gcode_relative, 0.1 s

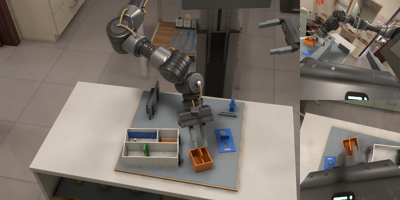R 679 -116 949, 52 17 -83, 31 -95 0, 23. L 370 123 1153, 19 -98 -7, -94 -20 27, 110. Camera 1471 -172 1918, -72 -9 -69, -6 100 -6

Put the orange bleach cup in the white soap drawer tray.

T1 G91 G1 X4.0 Y1.1 Z-6.6
